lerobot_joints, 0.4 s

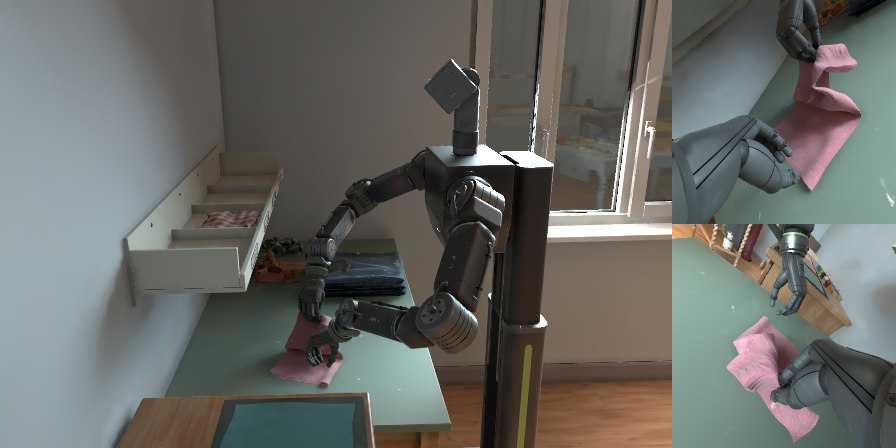R joints 58 41 -90 102 67 -38 -10, 447 -56 84, 0 0 -100, 33 94 0, 0, tips 12 29 106, 17 43 106, 2 41 107, -11 39 102, -24 40 92. L joints 31 55 -71 114 25 -40 36, 428 142 63, 6 -4 -100, -81 59 -7, 16, tips 13 -25 104, 18 -53 105, 3 -54 105, -10 -54 102, -23 -56 92. Torso joints 787. Base. Camera 425 1480 867, -3 -95 -31, -100 3 -2
{"right_j1.pos": 57.6, "right_j2.pos": 41.1, "right_j3.pos": -90.0, "right_j4.pos": 101.6, "right_j5.pos": 67.2, "right_j6.pos": -38.0, "right_j7.pos": -9.9, "right_grip.pos": 0, "right_thumb_x.pos": 11.7, "right_thumb_y.pos": 29.4, "right_thumb_z.pos": 105.6, "right_index_x.pos": 17.4, "right_index_y.pos": 42.7, "right_index_z.pos": 105.6, "right_middle_x.pos": 2.2, "right_middle_y.pos": 40.9, "right_middle_z.pos": 106.9, "right_ring_x.pos": -10.5, "right_ring_y.pos": 39.1, "right_ring_z.pos": 102.2, "right_little_x.pos": -23.5, "right_little_y.pos": 40.1, "right_little_z.pos": 91.8, "left_j1.pos": 31.5, "left_j2.pos": 54.6, "left_j3.pos": -70.5, "left_j4.pos": 114.3, "left_j5.pos": 24.6, "left_j6.pos": -40.0, "left_j7.pos": 36.1, "left_grip.pos": 20, "left_thumb_x.pos": 12.6, "left_thumb_y.pos": -24.9, "left_thumb_z.pos": 104.2, "left_index_x.pos": 17.5, "left_index_y.pos": -53.3, "left_index_z.pos": 104.9, "left_middle_x.pos": 3.2, "left_middle_y.pos": -53.7, "left_middle_z.pos": 104.8, "left_ring_x.pos": -10.4, "left_ring_y.pos": -54.4, "left_ring_z.pos": 102.4, "left_little_x.pos": -23.2, "left_little_y.pos": -55.7, "left_little_z.pos": 91.6, "t1.pos": 786.6, "forward.pos": 0.0, "left.pos": 0.0, "turn_left.pos": 0.0}

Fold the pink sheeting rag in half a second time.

{"right_j1.pos": 55.4, "right_j2.pos": 43.9, "right_j3.pos": -90.9, "right_j4.pos": 101.1, "right_j5.pos": 68.1, "right_j6.pos": -35.0, "right_j7.pos": -13.6, "right_grip.pos": 0, "right_thumb_x.pos": 13.8, "right_thumb_y.pos": 44.1, "right_thumb_z.pos": 101.2, "right_index_x.pos": 17.0, "right_index_y.pos": 36.8, "right_index_z.pos": 103.7, "right_middle_x.pos": 3.3, "right_middle_y.pos": 35.4, "right_middle_z.pos": 104.1, "right_ring_x.pos": -10.2, "right_ring_y.pos": 38.7, "right_ring_z.pos": 102.5, "right_little_x.pos": -23.4, "right_little_y.pos": 40.3, "right_little_z.pos": 91.8, "left_j1.pos": 31.5, "left_j2.pos": 54.6, "left_j3.pos": -70.6, "left_j4.pos": 114.3, "left_j5.pos": 24.6, "left_j6.pos": -40.0, "left_j7.pos": 36.0, "left_grip.pos": 21, "left_thumb_x.pos": 12.5, "left_thumb_y.pos": -24.8, "left_thumb_z.pos": 104.2, "left_index_x.pos": 17.5, "left_index_y.pos": -53.3, "left_index_z.pos": 104.9, "left_middle_x.pos": 3.2, "left_middle_y.pos": -53.7, "left_middle_z.pos": 104.9, "left_ring_x.pos": -10.4, "left_ring_y.pos": -54.3, "left_ring_z.pos": 102.5, "left_little_x.pos": -23.2, "left_little_y.pos": -55.9, "left_little_z.pos": 91.6, "t1.pos": 786.6, "forward.pos": 0.1, "left.pos": 0.0, "turn_left.pos": 0.0}
